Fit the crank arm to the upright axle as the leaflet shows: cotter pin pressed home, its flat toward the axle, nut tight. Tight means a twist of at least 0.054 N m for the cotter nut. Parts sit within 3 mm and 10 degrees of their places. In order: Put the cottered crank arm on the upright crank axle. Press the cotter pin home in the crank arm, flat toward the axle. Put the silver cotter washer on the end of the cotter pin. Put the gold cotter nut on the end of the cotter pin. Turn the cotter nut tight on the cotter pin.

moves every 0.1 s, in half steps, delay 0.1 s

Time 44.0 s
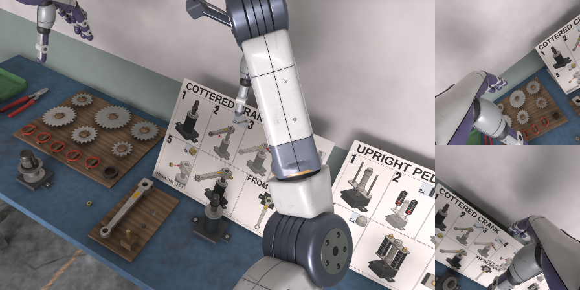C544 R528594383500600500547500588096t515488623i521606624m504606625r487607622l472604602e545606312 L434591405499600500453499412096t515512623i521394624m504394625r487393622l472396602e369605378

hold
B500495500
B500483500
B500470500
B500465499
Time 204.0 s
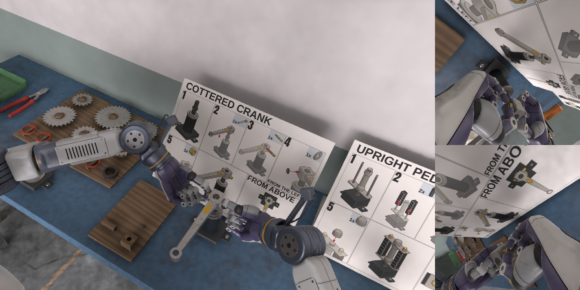C544 R521664370411499546522588543000t516536606i519555608m506544563r490542557l478541552e578659258 L515663373586502450495401488000t519464606i519443608m506455563r490458556l478458551e394651369

Rm500501499r500501499l500501499 Lt499501500i498500500
L502500499t500503500i495497500
Lt500504501i498496499
hold
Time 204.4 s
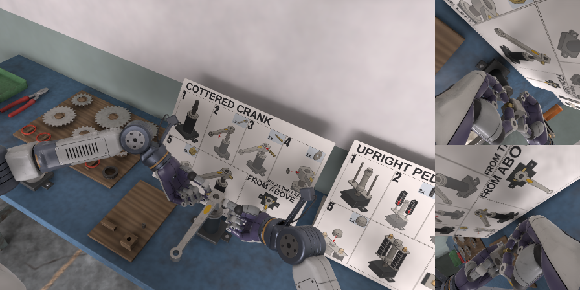C544 R521664370411499546522587543000t516536606i519555608m506545562r490543556l478542551e578659258 L515663373586502450495401488004t519466606i518440608m506455563r490458556l478458551e394651369

Lt500501500m500501503r500501502l500501501
Lt499500500i499499501m500501507r501503503l501503503
Rt502505498i501495498 Li500499501m500502507r500501506l501502505
Rt501502499i501498499 L500500500498500501500t499501500m500500506r500501504l500501503
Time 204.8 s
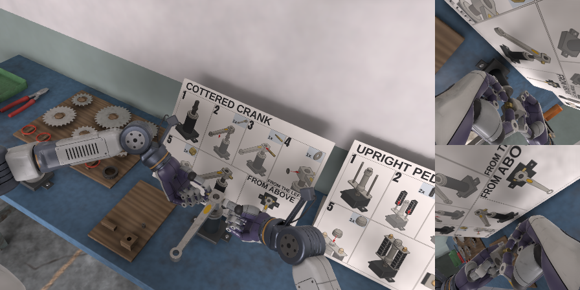C544 R521664370411499546522587543000t516536606i519555608m506545562r490543556l478542551e578659258 L515663373586502450495401488006t518468607i518438608m506456568r490460559l479460553e394651369

R500500500502498499500t500499500i500501500 L500500500494500502500m500500505r500500503l500500502
R500500500512498493500t500497500i499503500 L500498500486500508500r500500502l500500502
R500500500523500489500t500495500i499505499 L500498500477500513500r500500502
R500500500527500487500i499504500 L499498498471500518500r500500502l500500502
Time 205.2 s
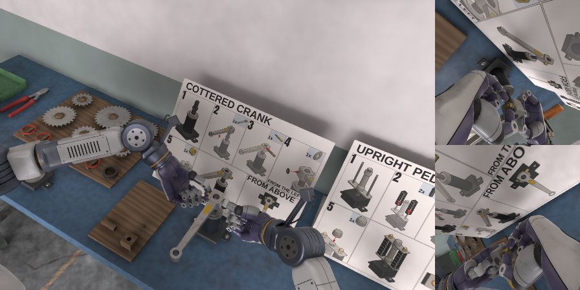C544 R521664370411499546524584549003t516534606i518558608m506545562r490543556l478542551e578659257 L515663373586501450499400495007t518469607i518437608m506457573r490460563l479461557e395651369

R500500500528500485500t500499500i499504500m500499502r500499501l500499501 L499498498470500516500r500500502l500500502
R501500502530502484500t501500500m500499506r500497503l501498504 L500500500480500510500m500500501r500500502
R501500502529502486500i500502500r500498506l500499503
R502500499518500491500t501500501m500500506l501498505 L500500500
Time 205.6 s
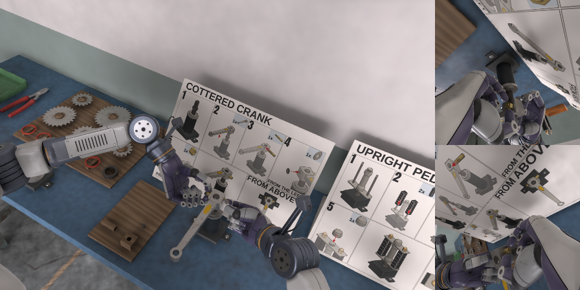C544 R522664371411499546533569565007t517531606i518562608m506544566r490540558l478541553e577662254 L515663373586501450508401512007t518469607i518437608m506457574r490460566l478461559e398650370

Rm500500506r500500503l500500503
Rr500500502l500500503
Rm500500503r500500502l500500502
Rt500501500m500500502r500500504l501499503
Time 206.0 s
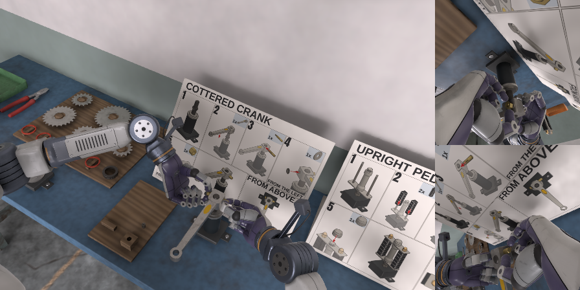C544 R522664371411500546535564568007t517531607i518563608m506544573r490540563l478540557e576663252 L515663373586501450508401512007t518469607i518437608m506457574r490460566l478461559e399650370

R498502501498502501500i500499500r500500502l500500501
R498502501498504501500t500505500i500495500r500500502l500499501
Re504494499
R500500500500502500500i500495500
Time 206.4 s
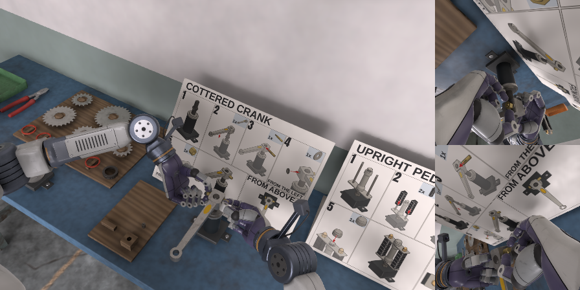C544 R521664371412500547536565567003t517534607i518561608m506544574r490540566l478539559e576663252 L515663373586501450508401512007t518469607i518437608m506457574r490460566l478461559e399650370

Rt500499500i500495500
Rt501496499i501495500
Rt501500498i501498498
Rt501507496i501494495m500500497r500500497l501501498
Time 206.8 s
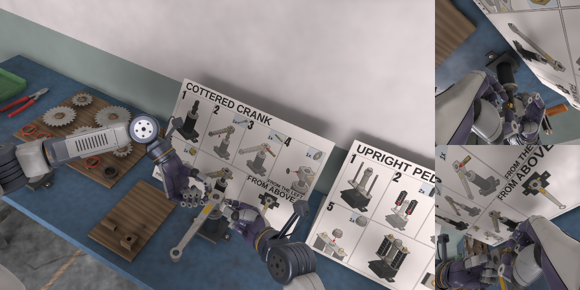C544 R522664371412500548536565567002t518533606i519556608m506544574r490540566l478539560e577662252 L515663373586501450508401512007t518469607i518437608m506457574r490460566l478461559e399650370

Rt501512494i502491493
Rt501510495m500500497r500500497l501501497
Rt501511495i502489494m500500497r500500497
R500498500498500501500i501488494m500500497r500500497l500500498
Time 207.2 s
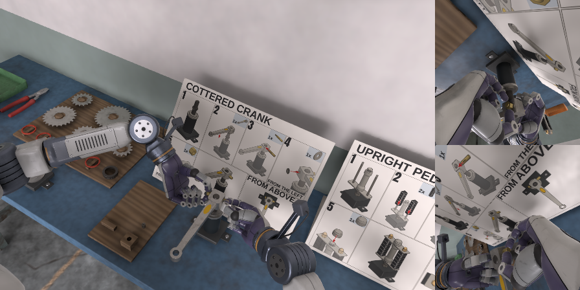C544 R521664371412500548536565567000t518536605i520556607m506544571r490540563l479540557e577663252 L515663373586501450508401512007t518469607i518437608m506457574r490460566l478461559e399650370

R500498500488500507500m500500497r500500497l500500498
R500498500477500513500t501512494i501487493m500500497r500500497l500500498
R498498501472500515500t501513493i501487492m500500497l500501498
R497498499468500517500t502515492i502485490m500500497r500501497l500501498
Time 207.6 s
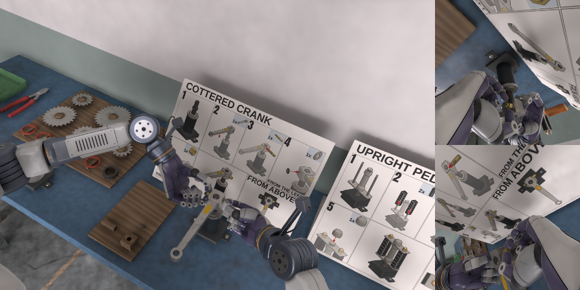C544 R522664371412500548532574559000t517536606i520555608m507544567r490540559l479540554e577662253 L515663373586501450508401512007t518469607i518437608m506457574r490460566l478461559e399650370

R497498499468500517500m500500497l500501498
R497500499470498516500t504515491l500501498
R497500497470498516500m500501498r500501499
R497500497472500515500
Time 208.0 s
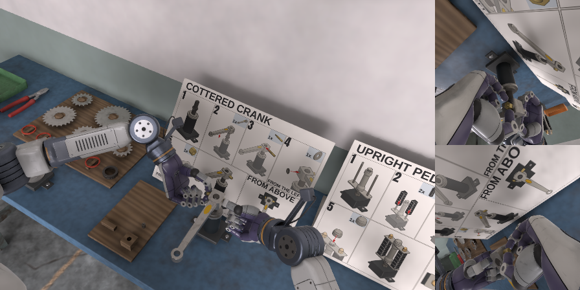C544 R521664371412500548522589540000t516536606i519555608m507544564r490541557l478542552e578659257 L515663373586501450508401512007t518469607i518437608m506457574r490460566l478461559e399650370

R497498499482500509500
Rt504512494i503488493r499501499
Rt501504498i501496498r499500500
Rt500499500i500501500r500499500
Rt500496501i500503500
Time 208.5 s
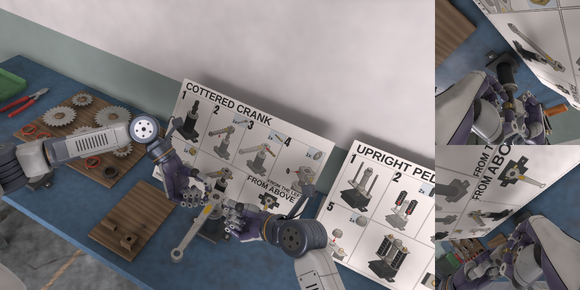C544 R521664370412500548517594530000t516536606i519555608m507545563r490542556l478542551e578658260 L515663373586501450508401512007t518469607i518437608m506457574r490460566l478461559e399650370

Rt500494501i499505500
Rt501494501i499507500m500499505r500499502l501498502
Rt501498500m500498507r500499506l501497503
Rt502500500i500503500m500498508l500498505
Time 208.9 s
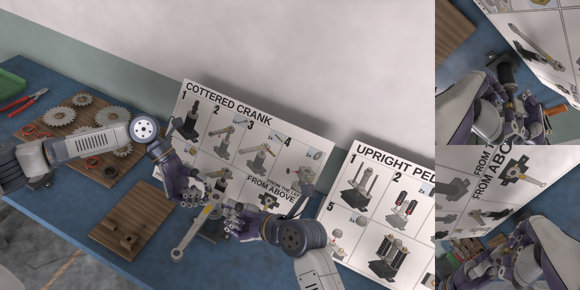C544 R521664370412500548517594531007t516531606i518561608m507544564r490540557l479541552e578658260 L515663373586501450508401512007t518469607i518437608m506457574r490460566l478461559e399650370

Rm500500506
Rm500501504r500500502l500500503
Rr500500502
Rm500500502r500500502l500500502
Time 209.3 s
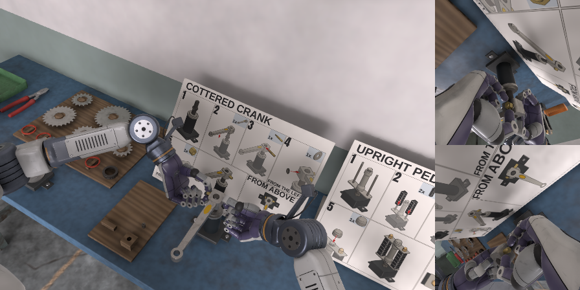C544 R521664370412500548517594531008t517530606i518564608m507543573r490540563l478539557e578658260 L515663373586501450508401512007t518469607i518437608m506457574r490460566l478461559e399650370

Rr500500502
Rl500500502
Rr500501502
R500500500502500499500i500499500
R500500500512500493500t500503499i500497499m500500499r500501500l501500499
R502500499523500489500t500501500i500499500m499500500l501500500
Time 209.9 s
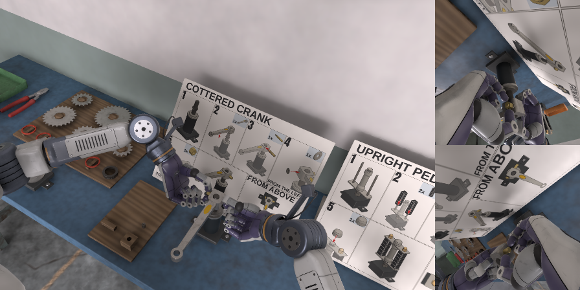C544 R521664370412500548517593532008t518531606i518563608m507543574r490540566l478539560e578658260 L515663373586501450508401512007t518469607i518437608m506457574r490460566l478461559e399650370

R502500499529498486500t500503499i500498499m500500499r500500499l500500499
R502502499530498484500t500500501i500500501m500501500r500499500l500500501
R501500502532500483500i500500501
R501500502532500483500t500499500i500501500m500500501
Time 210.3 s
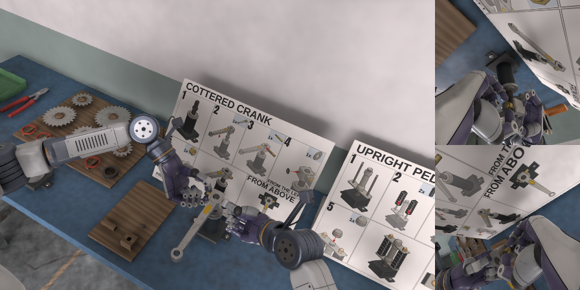C544 R521664370412500547527582551005t518533606i518562608m506544574r490540566l479539559e577660256 L515663373586501450508401512007t518469607i518437608m506457574r490460566l478461559e399650370

R501500502530500484500
R503500501528500485500e500508483
R500500500518500491500e502502488
R500500500
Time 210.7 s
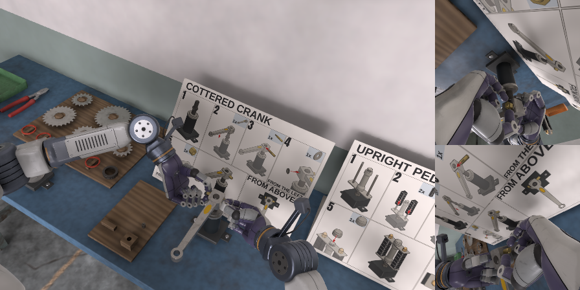C544 R522664371412500547535565567006t518532606i518563608m506543575r490540566l479539560e577663253 L515663373586501450508401512007t518469607i518437608m506457574r490460566l478461559e399650370

hold
Rt500505500i500495500
hold
Ri501495500
Rt500497500i501495500
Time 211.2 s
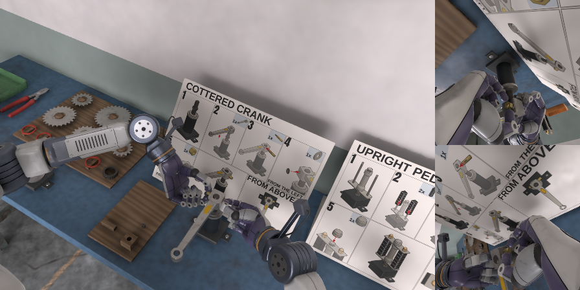C544 R522664371412500547536565567001t518535606i518559608m506543574r490540566l479539560e577662252 L515663373586501450508401512007t518469607i518437608m506457574r490460566l478461559e399650370

Ri500497500
Rt501504497i501495497m500500499r500500499l500500499
Rt501511494i502490493m500500497r500500497l500500497
Rt501512494i502490493l501500497
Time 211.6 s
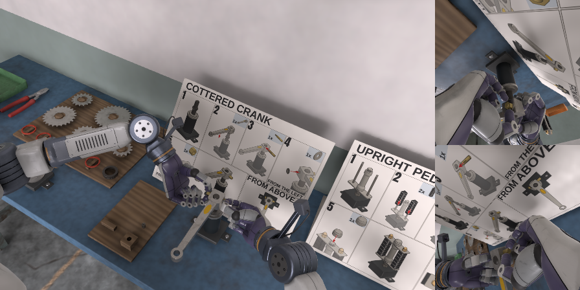C544 R522664371412500547536565567001t518534606i519556608m506543574r490540566l479539560e577662252 L515663373586501450508401512007t518469607i518437608m506457574r490460566l478461559e399650370

Rt501510495m500500497r500500497
Rt501511495i502488493m500500497r500500497l501501497
Rm500500497
R499498498490500506500m500500497r500500497l500500498
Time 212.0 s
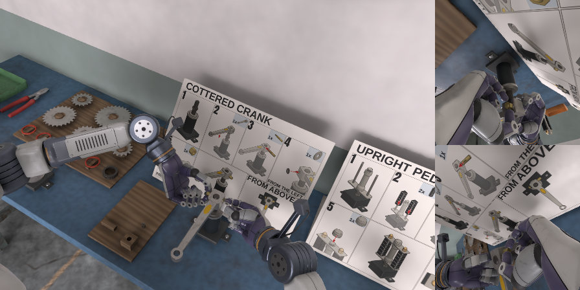C544 R522664371412500547536565567000t518536605i521556608m506543570r491540561l480540555e577662252 L515663373586501450508401512007t518469607i518437608m506457574r490460566l478461559e399650370

R499498498479500513500t501512494i500487492m500500497r500500497l500500498
R500498500474500515500t501513493i499486491m500500497l500500498
R497498499472498515500t503514492i501485490m500500497r499501498l500501498
R497500499472498515500i503484489m500500497
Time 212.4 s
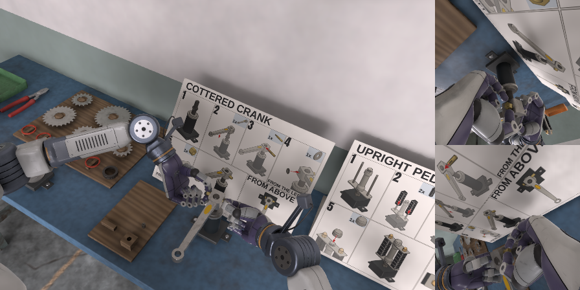C544 R522664371412499547530577556000t516537606i520556608m507543566r491540558l479540553e577661254 L515663373586501450508401512007t518469607i518437608m506457574r490460566l478461559e399650370

R497500499472500515500i503484489m500501498l500501499
R497500497471500514500r500501499l500501499
R497500497473500513500
R497500497482498509500
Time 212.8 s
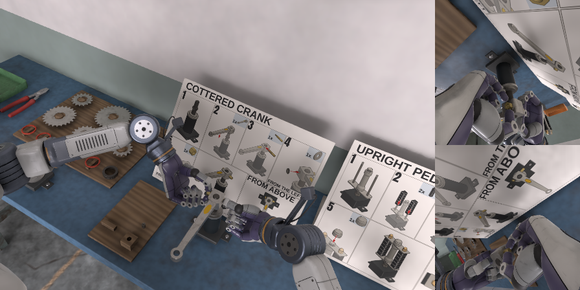C544 R522664371412500547520590539000t516537606i519556608m507544563r490541557l478541552e578659258 L515663373586501450508401512007t518469607i518437608m506457574r490460566l478461559e399650370

Rt503511494i503488492m500501499r500501499
Rt501504498i501496498m500500499r500501500
R497498499t500499500i500501500m500499500r500499500
Rt500496501i500503500m500499501r500499501
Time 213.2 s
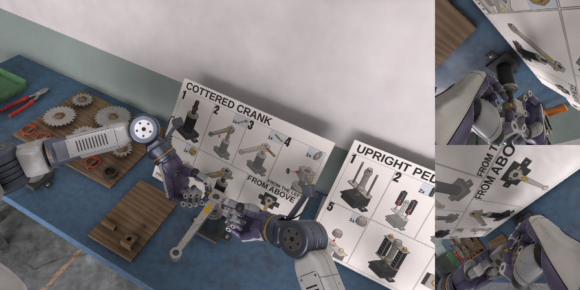C544 R521664370412500547517592534000t516536606i519556608m507545563r490542556l478541551e578658260 L515663373586501450508401512007t518469607i518437608m506457574r490460566l478461559e399650370

Rt500494501i499505500
Rt501493502i499507500m500500505r500499502l500498504
Rt501498500m500500506r500499506l500499503
Ri500502500m500500506r500500505l501498504
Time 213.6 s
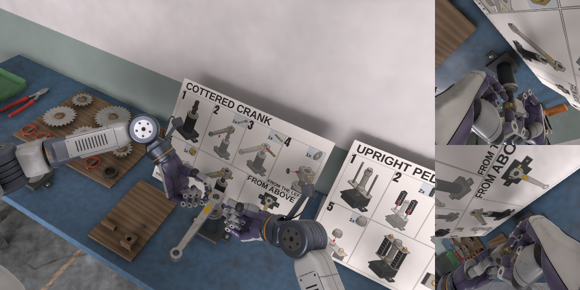C544 R521664370412499547517592534008t517530607i518563608m507544566r490540558l478540553e578658260 L515663373586501450508401512007t518469607i518437608m506457574r490460566l478461559e399650370

Rt500501499m500500506r500500503l501499505
Rr500500502
Rm500500503r500500502
Rr500500502l500500501
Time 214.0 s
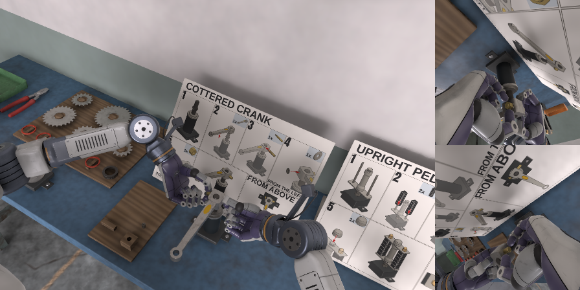C544 R521664370412499547517592534008t517531606i518564608m507544573r490540564l479539559e578658260 L515663373586501450508401512007t518469607i518437608m506457574r490460566l478461559e399650370

Rr500500502
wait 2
L501500502486500508500
L501500504472500517500t500499500i500501500
L503500503467500520500t500497499i500503499m500500499r500500499e526486507
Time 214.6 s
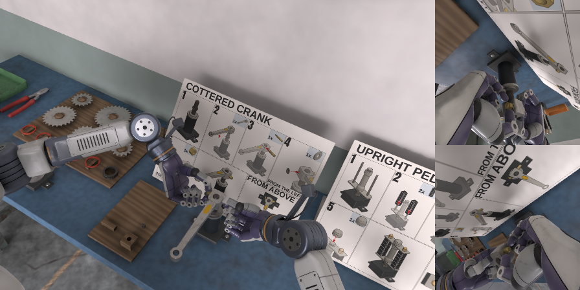C544 R521664370412500547517592534008t517531606i518564608m507544574r490540565l479539559e578658260 L515663373586501450512403519007t518469607i518437608m506457574r490460566l478461559e400650370

L503498501471500518500t500499500i500501500m500499500r500499500
R500500500 L500498500481500512500t500497499i500502499m500500499
Lt500501500i500500501m500500501r500500501
Lt499500500
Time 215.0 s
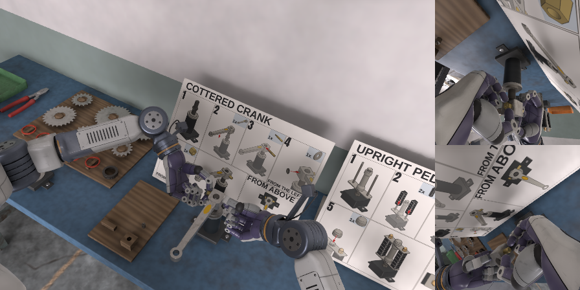C544 R521664370412500547517592534008t517531606i518564608m507544574r490540565l479539559e578658260 L515663373586501449522409535004t518467606i518439607m506457574r490459566l478461559e404648371

Lt500497500i501505500
Lt500496500
Lt500496500i500506500
Lt500499499i500503499m500500499
